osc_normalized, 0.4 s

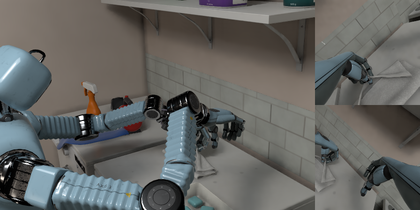R 661 -150 195, 11 3 -99, 96 26 11, 44, tips 16 59 128, 25 119 128, 6 119 127, -11 120 122, -28 123 106. L 722 74 58, 0 0 -100, -98 18 0, 0, tips 16 -78 127, 25 -93 127, 6 -94 128, -11 -90 123, -27 -93 106. Camera 22 -982 695, 43 84 -34, 88 -47 -6

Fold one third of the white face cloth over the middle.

[0.000, 0.000, 0.000, 0.000, 0.000, 0.000, 0.19, 0.000, 0.000, 0.000, 0.000, 0.000, 0.000, 0.000, 0.000, 0.000, 0.000, 0.000, 0.000, 0.000, 0.000, 0.000, 0.065, 0.005, 0.003, 0.007, 0.041, 0.000, 1.00, 0.000, 0.000, 0.000, 0.000, 0.000, 0.000, 0.000, 0.000, 0.000, 0.000, 0.000, 0.000, 0.000, 0.000, 0.000]
